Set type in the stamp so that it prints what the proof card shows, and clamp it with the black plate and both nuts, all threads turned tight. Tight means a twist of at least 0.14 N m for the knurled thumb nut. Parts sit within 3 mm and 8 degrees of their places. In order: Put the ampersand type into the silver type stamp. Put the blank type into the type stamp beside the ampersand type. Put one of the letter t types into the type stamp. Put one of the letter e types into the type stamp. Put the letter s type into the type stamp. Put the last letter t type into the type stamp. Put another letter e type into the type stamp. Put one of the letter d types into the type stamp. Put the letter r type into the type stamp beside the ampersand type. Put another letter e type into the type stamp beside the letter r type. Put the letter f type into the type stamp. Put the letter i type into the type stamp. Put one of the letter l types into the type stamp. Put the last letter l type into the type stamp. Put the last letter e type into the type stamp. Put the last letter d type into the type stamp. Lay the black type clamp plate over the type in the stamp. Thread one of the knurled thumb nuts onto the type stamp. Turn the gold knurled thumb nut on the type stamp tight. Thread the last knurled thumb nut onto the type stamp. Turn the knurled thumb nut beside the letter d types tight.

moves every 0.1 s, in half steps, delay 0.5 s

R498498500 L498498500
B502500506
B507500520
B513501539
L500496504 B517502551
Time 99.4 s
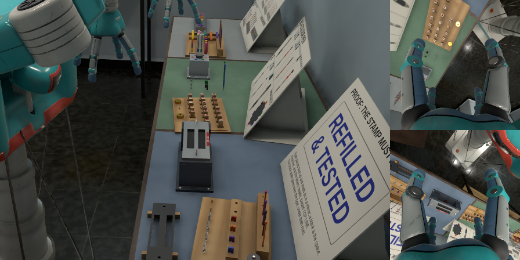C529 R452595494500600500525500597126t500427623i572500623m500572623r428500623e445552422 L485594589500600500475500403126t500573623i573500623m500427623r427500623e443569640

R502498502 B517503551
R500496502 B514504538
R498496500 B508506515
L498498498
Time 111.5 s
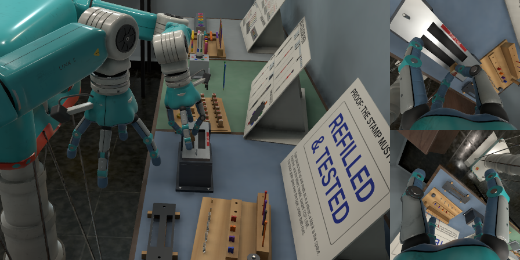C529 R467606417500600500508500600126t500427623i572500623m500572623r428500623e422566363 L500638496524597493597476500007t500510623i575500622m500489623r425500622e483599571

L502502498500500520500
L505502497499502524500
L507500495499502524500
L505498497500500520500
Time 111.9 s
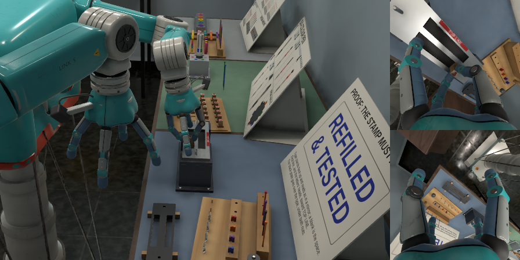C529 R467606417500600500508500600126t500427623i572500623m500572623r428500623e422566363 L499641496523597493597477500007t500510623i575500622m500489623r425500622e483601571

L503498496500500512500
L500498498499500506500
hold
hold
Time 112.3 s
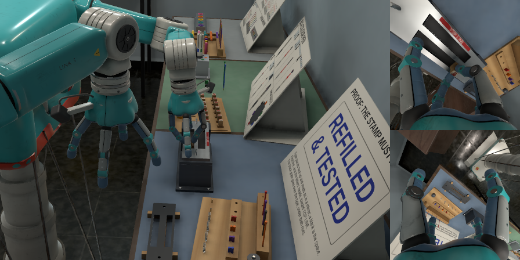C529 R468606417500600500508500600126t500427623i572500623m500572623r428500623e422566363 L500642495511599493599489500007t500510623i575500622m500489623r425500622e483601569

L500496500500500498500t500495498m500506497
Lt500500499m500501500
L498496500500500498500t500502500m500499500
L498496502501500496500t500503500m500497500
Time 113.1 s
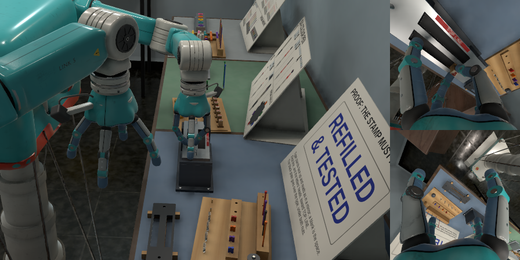C529 R467606417500600500508500600126t500427623i572500623m500572623r428500623e422566363 L501642494500600493600500500009t500511623i575500622m500488623r425500622e482601567

L498484500t500501500i516500490r484500490
L500478502500500502500i512500491r488500491
L501472518i508500494r492500494
L499468538i505500496r495500496e505478538
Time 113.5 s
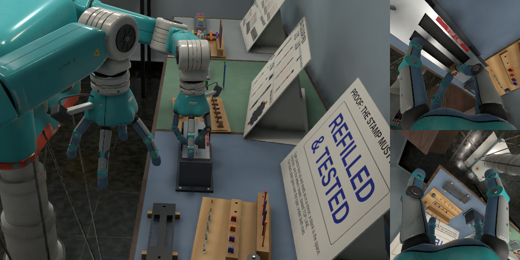C529 R467606417500600500508500600126t500427623i572500623m500572623r428500623e422566363 L501642495502600493600498500014t500513623i576500622m500486623r424500622e483601567

L499474569502498500500e504474566
L499482589i501500499r499500499e498482585
L499490602504498501500e491494592
L499492602504498501500e484488593
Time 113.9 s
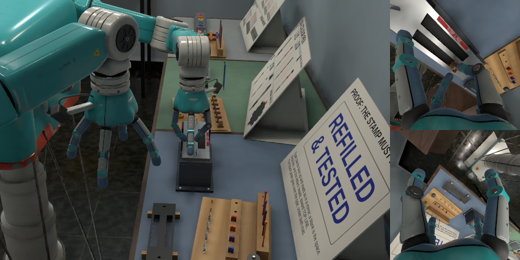C529 R467606417500600500508500600126t500427623i572500623m500572623r428500623e422566363 L501638495501600493600499500015t500514623i592500612m500486623r408500612e483599569

L499494602504496501500r498500498e481474592
L499496604504496501500e472478592
L499498602504498503500
L501498602504498503500
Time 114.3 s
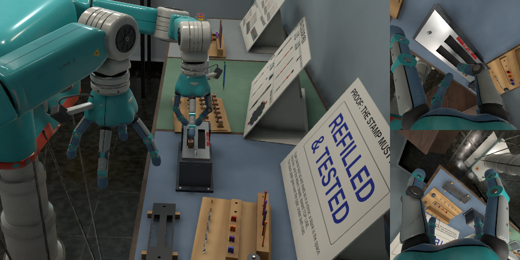C529 R467606417500600500508500600126t500427623i572500623m500572623r428500623e422566362 L501634508501600494600499501015t500514623i596500609m500486623r404500609e483595580

L501498602506496501500
L501496604
L499502604504498501500
L497510601506498501500
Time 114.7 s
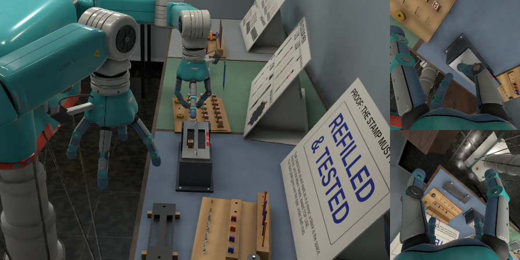C529 R467606417500600500508500600126t500427623i572500623m500572623r428500623e422566362 L501634531501600497600499503015t500514623i596500609m500486623r405500610e479592601

L499526593506496501500
L499546579504496501500
L500566553
L499576528502498500500
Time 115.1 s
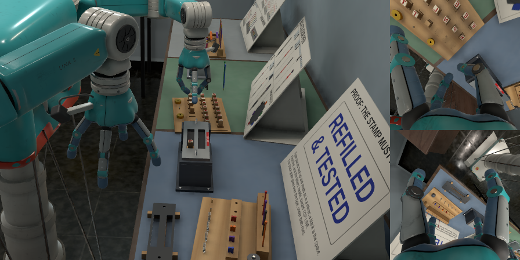C529 R467606417500600500508500600126t500427623i572500623m500572623r428500623e422565362 L501634553501600499600499505015t500514623i596500609m500486623r405500610e469590618

L499566508
L498548500
L498524500
hold
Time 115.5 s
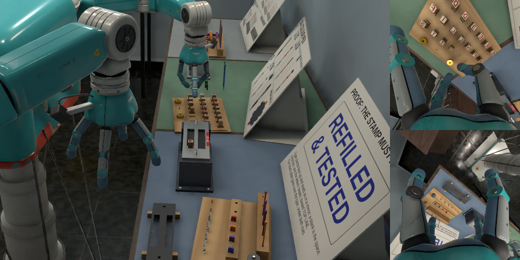C529 R467606417500600500508500600126t500427623i572500623m500572623r428500623e422565362 L501643575500600503600500508015t500514623i596500609m500486623r405500610e457591632

L498498500
hold
L500498500t500502500m500498500
L502508500
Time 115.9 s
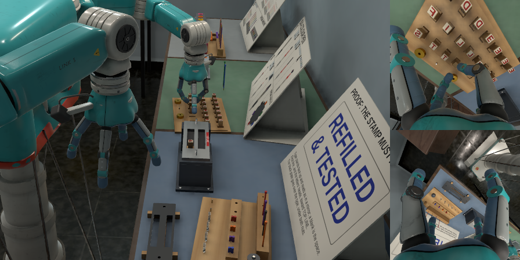C529 R467606417500600500508500600126t500427623i572500623m500572623r428500623e422565362 L501656577499600503600500508015t500514623i596500609m500486623r405500610e456596632

L502518500
L502518500
L500512502
L500504502
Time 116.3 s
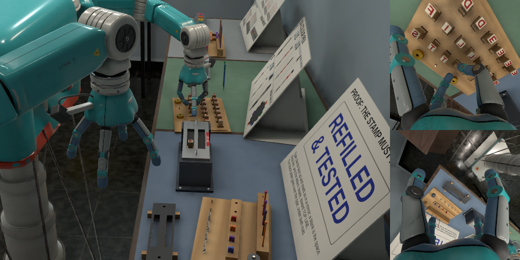C529 R467606417500600500508500600126t500427623i572500623m500572623r428500623e422565362 L501656577500600503600500508015t500514623i596500609m500486623r405500610e456596632

hold
hold
hold
Lt500495500m500505500r499500499
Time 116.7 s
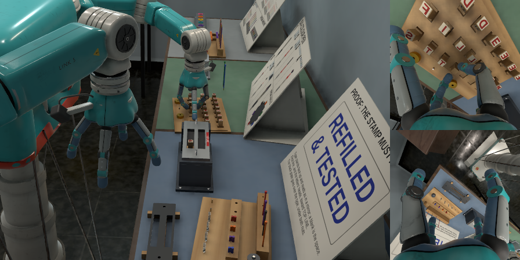C529 R467606417500600500508500600126t500427623i572500623m500572623r428500623e422565362 L502660577499600503600500508019t500516623i596500609m500484623r405500610e456598631

L496494499
Lt500495500m500505500
L498494500t500495500m500505500
L500494500t500495500m500505500
L500490500t500497498m500505497
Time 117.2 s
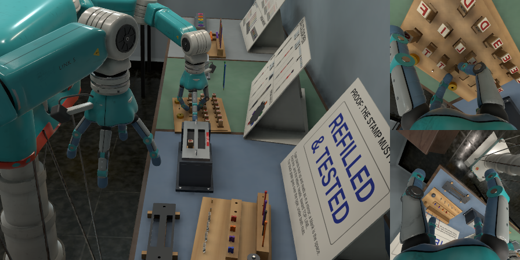C529 R467606417500600500508500600126t500427623i572500623m500572623r428500623e422565362 L502661577499600503600500508019t500516623i596500609m500484623r405500610e456598631

L498474500t500494496i497500503m500510494r501500500
L498454500t500491494i495500504m500515491r504500503
L500428500500502498500i495500504m500513492r505500504
L499410494498502498500i495500504m500514493r504500503
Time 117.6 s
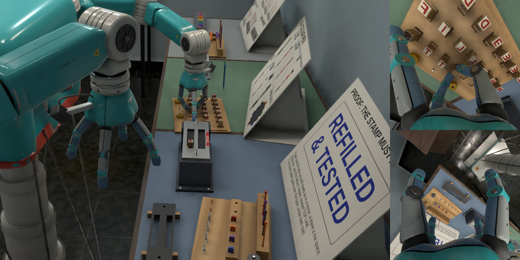C529 R467606417500600500508500600126t500427623i572500623m500572623r428500623e422565362 L502661577500600503600500508009t500511624i596500609m500488624r406500610e456598631

L499404473497502493500t500491495i495500504r503500502
L497414451498502491500i495500504m500513493
L498438426498504491500i494500504r501500500
L499460408496504491500
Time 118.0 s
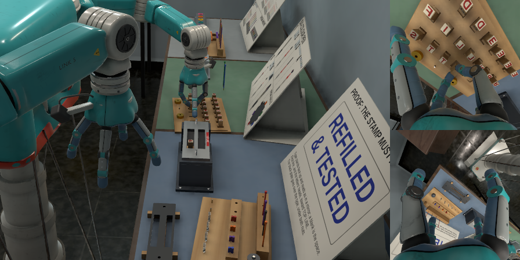C529 R467606417500600500508500600126t500427623i572500623m500572623r428500623e422565362 L502654577500600503600500508007t500510623i593500612m500490623r410500614e456594632

L499478400496504491500
L497490396496502491500i497500502
L496496393496502491500i496500502
L495498395496504491500
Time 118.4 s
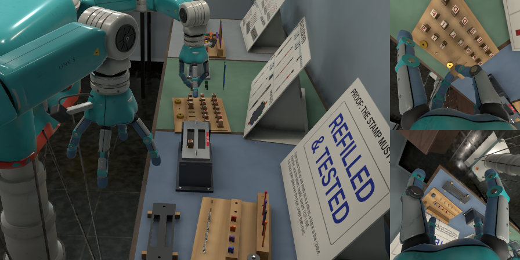C529 R467606417500600500508500600126t500427623i572500623m500572623r428500623e422565362 L502635570505600502600495506007t500510623i588500616m500490623r417500619e461588628

L493498395496504489500
L493498397496504489500i498500501
L493498399496504491500i497500501
L495500397496502491500
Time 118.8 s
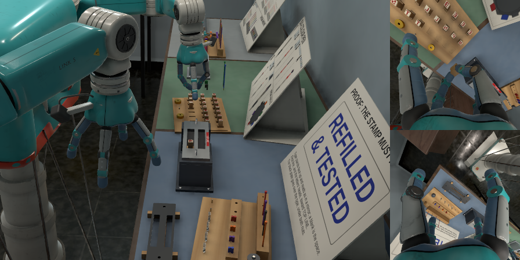C529 R467606417500600500508500600126t500427623i572500623m500572623r428500623e422565362 L502632550511599499599489504007t500510623i584500618m500490623r419500620e470590617

L495506399498502491500
L494516405497502493500i498500501
L493524431
L495526462
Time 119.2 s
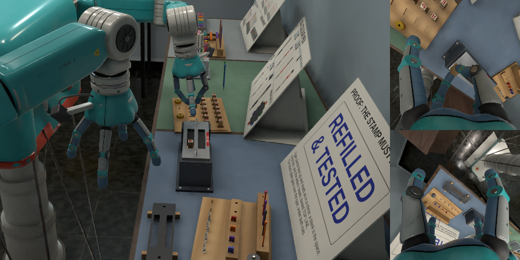C529 R467606417500600500508500600126t500427623i572500623m500572623r428500623e422565362 L501632524519598496598481501007t500510623i579500620m500490623r419500620e481592595

L497518485
hold
hold
L498496500
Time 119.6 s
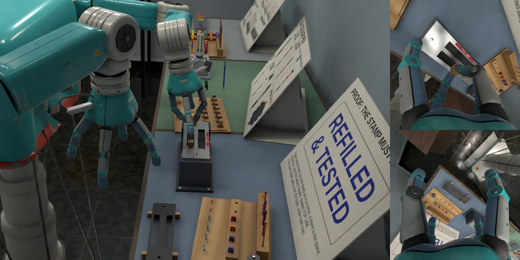C529 R467606417500600500508500600126t500427623i572500623m500572623r428500623e422565362 L500635503524597493597476501007t500510623i576500621m500490623r419500620e484594577

hold
L499504496
L500510492
L497512493
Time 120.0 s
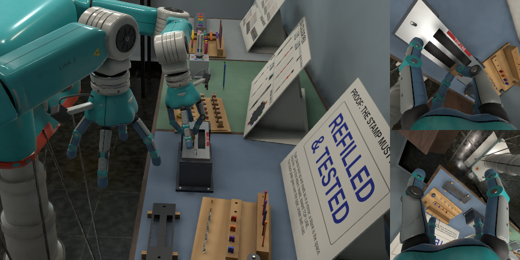C529 R467606417500600500508500600126t500427623i572500623m500572623r428500623e422565362 L500639500524597493597476501007t500510623i575500622m500490623r419500620e483595576

L496508497
L494502499
L492498499499500504500
L494498499500502512500
L500500498500502520500
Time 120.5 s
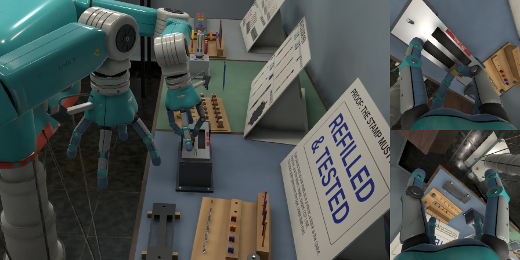C529 R467606417500600500508500600126t500427623i572500623m500572623r428500623e422565362 L500641499524597493597476501007t500510623i575500622m500490623r419500620e483597574

L505500495501502525500
L505500495501500527500
L505500495500500520500
L505500497500500512500
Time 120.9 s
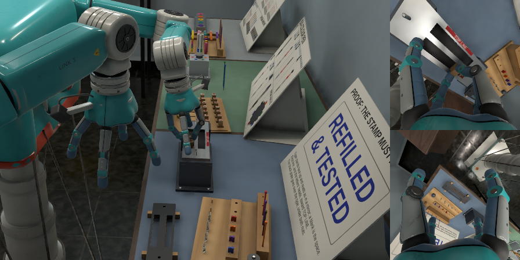C529 R467606417500600500508500600126t500427623i572500623m500572623r428500623e422565362 L499642498522597493598478501007t500510623i575500622m500490623r419500620e483597574

hold
hold
L498496500t500493496m500510494r497500498
Lt500498499m500504498r499500499
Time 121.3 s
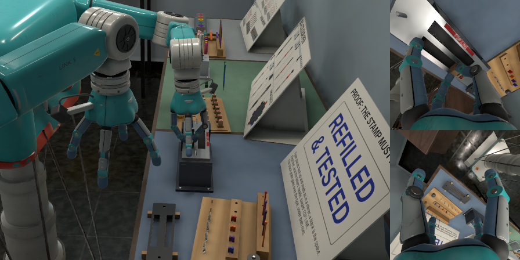C529 R467606417500600500508500600126t500427623i572500623m500572623r428500623e422565362 L500643498504600493600496500007t500510623i575500622m500490623r419500620e483598571

L498496502500500498500t500501500m500499500r499500500
Lt500502500m500498500r499500500
L498496502499500496500t500503500m500497500
L500494500
